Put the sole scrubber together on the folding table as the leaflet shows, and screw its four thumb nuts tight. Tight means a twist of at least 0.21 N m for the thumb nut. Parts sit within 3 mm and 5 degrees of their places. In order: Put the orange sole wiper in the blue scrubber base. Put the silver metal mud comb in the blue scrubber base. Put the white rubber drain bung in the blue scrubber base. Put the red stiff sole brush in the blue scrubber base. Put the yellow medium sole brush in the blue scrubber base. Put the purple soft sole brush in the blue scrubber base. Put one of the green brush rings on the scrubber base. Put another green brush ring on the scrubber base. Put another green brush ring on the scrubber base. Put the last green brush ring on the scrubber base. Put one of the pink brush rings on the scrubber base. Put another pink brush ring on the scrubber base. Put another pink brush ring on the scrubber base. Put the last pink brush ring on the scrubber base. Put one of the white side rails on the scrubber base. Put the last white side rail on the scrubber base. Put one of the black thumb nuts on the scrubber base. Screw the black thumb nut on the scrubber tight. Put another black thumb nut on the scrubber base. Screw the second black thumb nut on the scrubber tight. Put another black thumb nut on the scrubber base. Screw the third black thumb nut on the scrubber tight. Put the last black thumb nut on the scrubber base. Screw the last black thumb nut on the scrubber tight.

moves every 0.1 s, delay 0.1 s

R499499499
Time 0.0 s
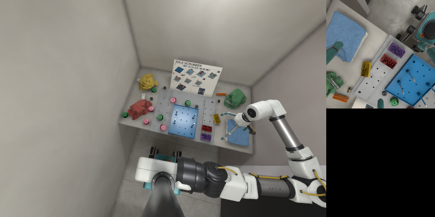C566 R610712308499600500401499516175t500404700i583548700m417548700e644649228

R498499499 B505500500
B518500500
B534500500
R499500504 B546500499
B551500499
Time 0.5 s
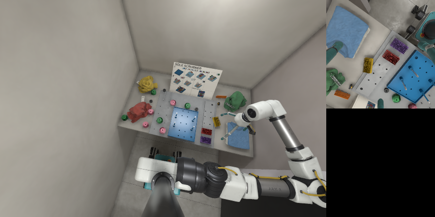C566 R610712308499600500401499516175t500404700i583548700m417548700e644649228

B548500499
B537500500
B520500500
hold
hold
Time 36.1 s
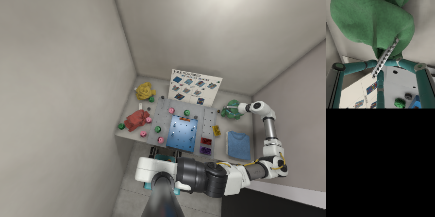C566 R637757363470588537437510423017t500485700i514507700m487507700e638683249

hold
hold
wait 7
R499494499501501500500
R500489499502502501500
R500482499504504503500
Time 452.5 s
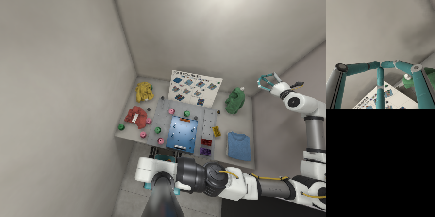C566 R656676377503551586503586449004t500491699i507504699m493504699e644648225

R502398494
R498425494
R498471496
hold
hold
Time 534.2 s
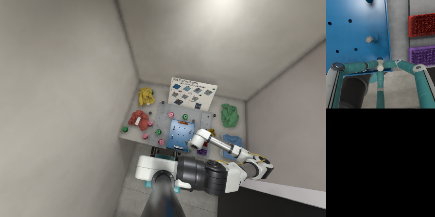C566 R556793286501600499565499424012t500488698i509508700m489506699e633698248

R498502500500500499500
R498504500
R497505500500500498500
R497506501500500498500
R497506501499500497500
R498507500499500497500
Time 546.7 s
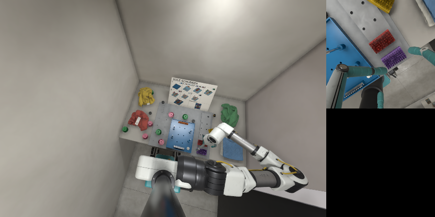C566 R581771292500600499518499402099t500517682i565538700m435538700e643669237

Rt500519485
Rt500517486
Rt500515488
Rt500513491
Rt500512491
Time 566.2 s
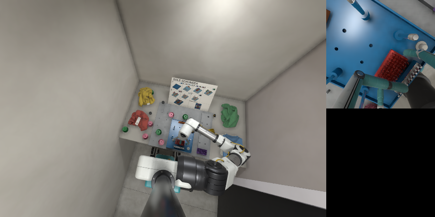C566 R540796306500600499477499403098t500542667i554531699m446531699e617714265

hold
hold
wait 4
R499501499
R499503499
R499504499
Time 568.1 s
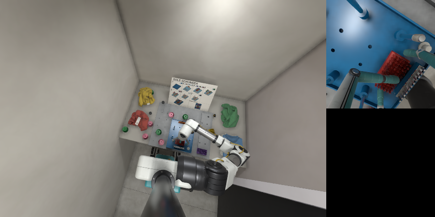C566 R540800306500600499477499403094t500536674i554531699m446531699e616715265

Rt500498501
Rt500497502
Rt500496504
R499501499t500496505
Rt500495506
R499502499t500495507
R499504499
Rt500494507
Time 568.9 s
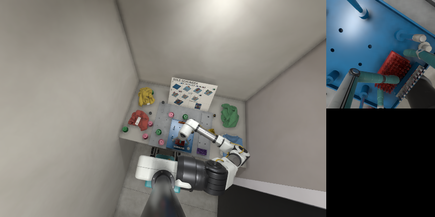C566 R540800306500600499477499403094t500536674i554531699m446531699e616715265

hold
R499503498t500492507
R499499498t500491507
R499497498t500490506
R499497499t500490505
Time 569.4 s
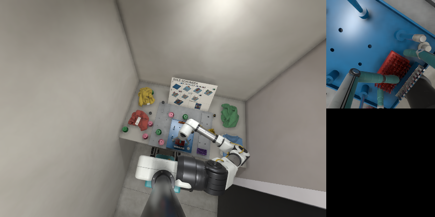C566 R540799306500600498478498403093t500534676i554531699m446531699e617715265

hold
Rt500498501
Rt500504498
Rt500510495
Rt500513493
Rt500505497
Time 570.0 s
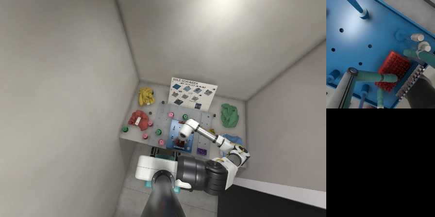C566 R540799306500600499477499403094t500536674i554531699m446531699e617715265

R499494499t500498501
R499486500t500494503
R499475500
R500465500
R499455500
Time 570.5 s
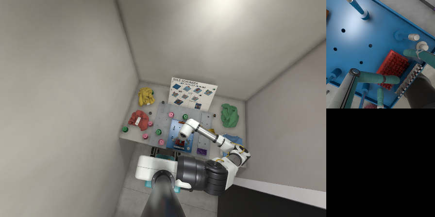C566 R540796306500600499477499403094t500536674i554531699m446531699e617714265

R499448499
R503446499499501500500
R512449501499504501500
R525460503499508501500
R539474506499513502500
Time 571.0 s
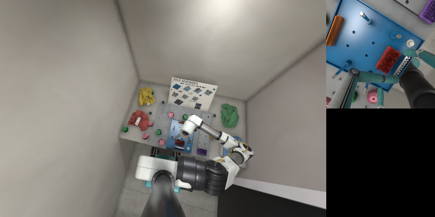C566 R542775306499600499475499403094t500535674i554531699m446531699e622707268

R549487508498516503500
R555494510498518503500
R557498510498518504500
R557498509498518504500
R557499508498519504500
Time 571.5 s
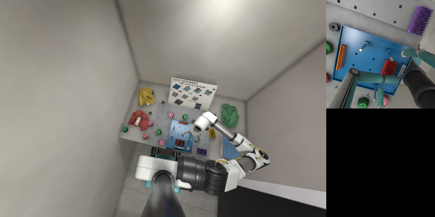C566 R562770309495600497454495411094t500535674i554531699m446531699e635693254

R557497508499519503500
R556498507499519503500
R556498507499518503500
R555500507498519504500
R555502507497519504500
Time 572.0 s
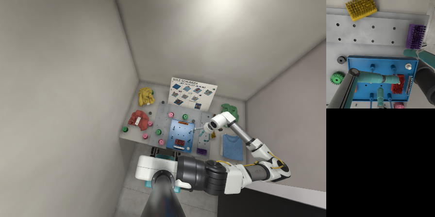C566 R584770312489599497433490426094t500535674i554531699m446531699e641678242

R552506507496520505500
R548510506495520506500
R544514505495520507500
R542516504495519507500
R541517504494519507500
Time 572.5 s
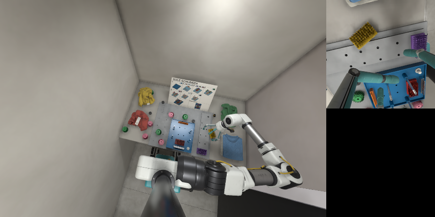C566 R604774314479598495417479448094t500535674i554531699m446531699e642673238

R541516505494519507500
R539515505494519507500
R536514503495517506500
R531513502496515505500
R526511500496512504500
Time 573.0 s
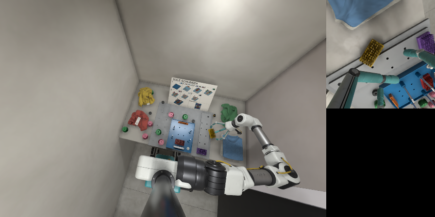C566 R619780316468594494410467473094t500535674i554531699m446531699e641677239

R520509500497510504500
R515506501498508503500
R510503501499506502500
hold
hold
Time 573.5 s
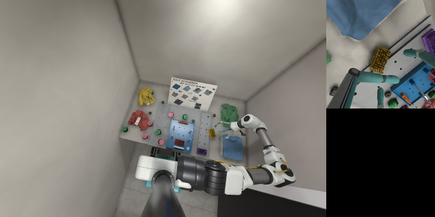C566 R625784317462592494409462485094t500535674i554531699m446531699e640680240

R499499499
hold
hold
Rt500517482i506504500m494504500
hold
Rt500514483i505503500
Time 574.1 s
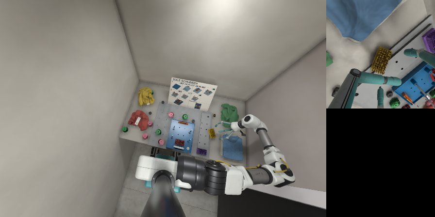C566 R626784317462592495409462486105t500545665i557533699m443533699e640680240

Rt500504494
hold
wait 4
R498503500501499500500
R498507500503499499500
R498514501506498499500
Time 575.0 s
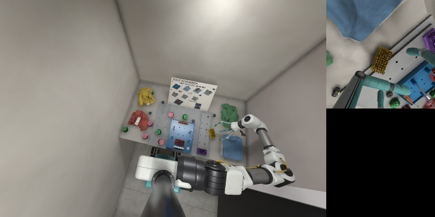C566 R626784317462592495409462486115t500553654i560535699m440534699e640680240

R498518501508497499500
R496523501510496499500
R495527501511496499500
R494529502511497499500
R493529502510497500500
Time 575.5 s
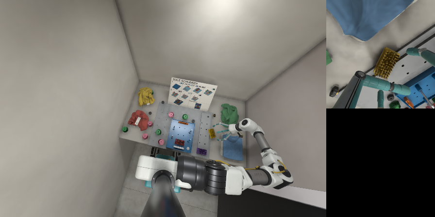C566 R625795318463593505409465476115t500553654i560535699m440534699e639683237

R492526503508498500500
R491523502
R491518502
R491515501
R493512501
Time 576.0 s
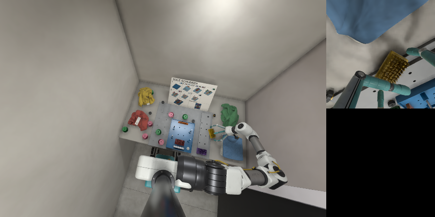C566 R622804320463592511410467473115t500553654i560535699m440534699e637689237

R495508500
R496505500
hold
hold
hold
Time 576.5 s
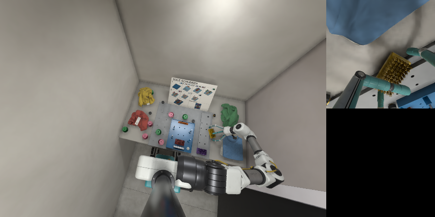C566 R621807321463592511410467472115t500553654i560535699m440534699e636691238

hold
hold
R499499500
hold
hold
R499499500
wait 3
Ri483490500m517490500
hold
hold
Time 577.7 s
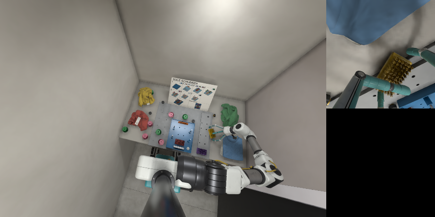C566 R621807321463592511410467473110t500553654i557533700m443533699e636691238

Ri493496500m508496500
Ri488495500m512495500
Ri484493499m516494499
Ri479493499m520493499
Ri476493498m524494498
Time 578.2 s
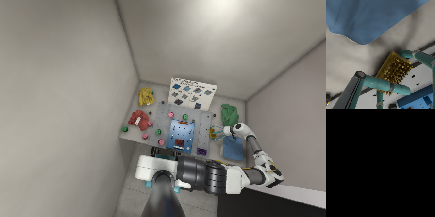C566 R621807321463592511410467473093t500553654i547525700m453525700e636691238

Ri473494497m527495497
Ri472496497m528497497
hold
hold
R499494499
R499490499
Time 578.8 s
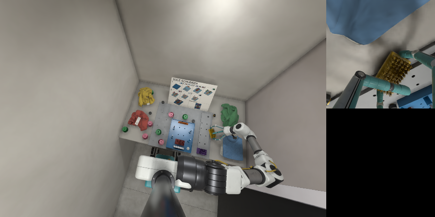C566 R621807321463592511410467473093t500553654i546524700m453525700e636691238

R500486499
R499485499
R499485499
R500485500
R500485500
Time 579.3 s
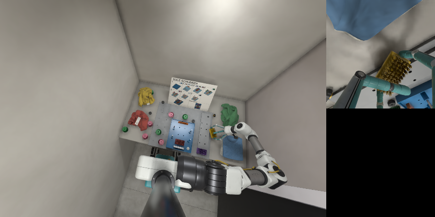C566 R621803321463592511410467473093t500553654i546524700m453525700e637688237

R500485500
hold
R500493499
hold
hold
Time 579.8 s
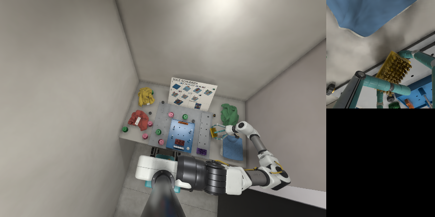C566 R622799321463592511410467473093t500553654i546524700m453525700e638685237

hold
R494491499500497498500
R490483499499494497500
R484473499499490495500
R480466499498487494500
R476459499498484492500
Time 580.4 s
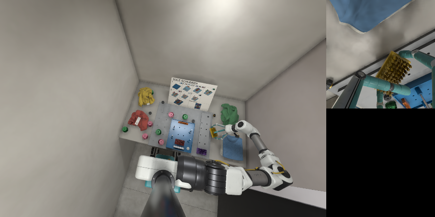C566 R620795321465593509410469468093t500553654i546524700m453525700e639683237

R473456499497481491500
R471455499497480490500
R468458499498479490500
R463466498499479491500
R458475497501479492500
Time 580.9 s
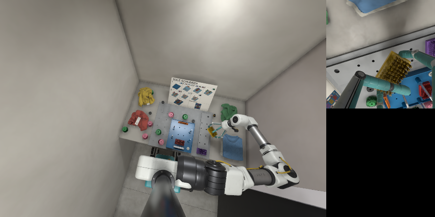C566 R609777320477597498419480445093t500553654i546524700m453525700e641676240

R453484497502479493500
R450489497503479494500
R449492496503479494500
R449494496503479494500
R450495496503479493500e492517521
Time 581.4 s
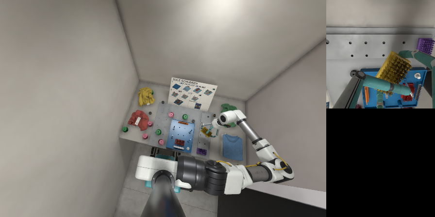C566 R592772319488599496437489423093t500553654i546524700m453525700e639682246

R450495495503479494500
R448495496503479494500
R446495497503480494500
R444496501502483495500
R442497506502487497500
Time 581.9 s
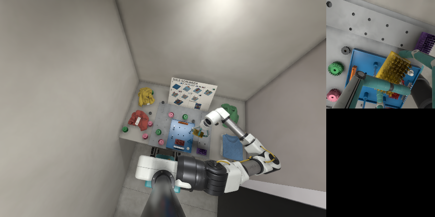C566 R573771318498600498462497408093t500553654i546524700m453525700e633693258

R441499509501490499500
R441500509500492499500
R444506507500493499500
R450515506500494500500
R464530504
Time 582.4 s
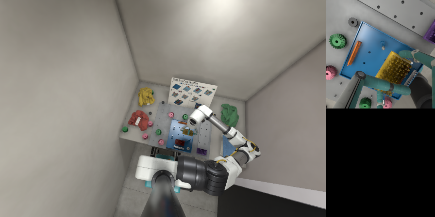C566 R550772322500600499475499403093t500553654i546524700m453525700e620706274

R478542502501497500500
R490548500501499500500
R496547498
R499541498
R499535498
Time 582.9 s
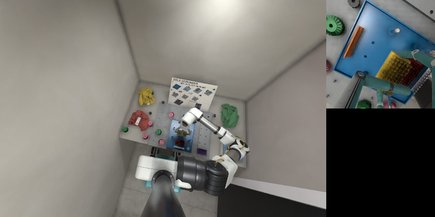C566 R544787323500600499477499403093t500553654i546524700m453525700e616712274

R499527498
R499520498
R499512499
hold
hold
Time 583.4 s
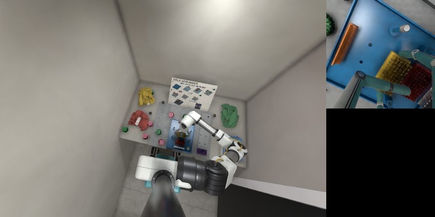C566 R544799322500600499477500403093t500553654i546524700m453525700e614715271

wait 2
R499499499
R500500499
hold
R500501499
R500501500
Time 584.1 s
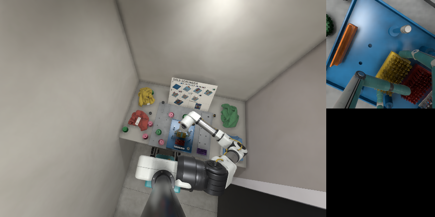C566 R544799322500600500477500403093t500553654i546524700m453525700e614715271

R500502500
R499502499
R499503499
R499504499
R499505499
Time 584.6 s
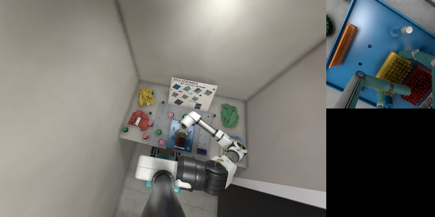C566 R544800323500600499477500403093t500553654i546524700m454525700e614715271

R499505499
R499503499
R499502499
R499502500
R499502500
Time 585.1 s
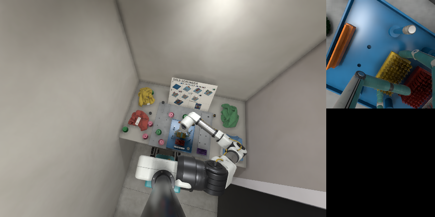C566 R544802323500600499477500403093t500553654i546524700m454525700e614716270

R499503500
Ri495500500m507499500
Rm509499500
R499503499
R499503499
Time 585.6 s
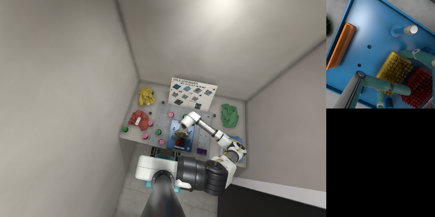C566 R544802323500600499477499403094t500553654i548525699m454526700e614716271

Ri493499500
Rm508498500
R499502499
R499501499
R499499499
R499497499
R500496499
Ri493499500
R500496499
Ri494500500m509499500
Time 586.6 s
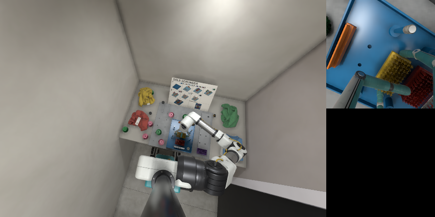C566 R544801323500600500477500403094t500553654i548525699m453525700e614716271

Ri495500500
hold
hold
R499500499
R499501499
hold
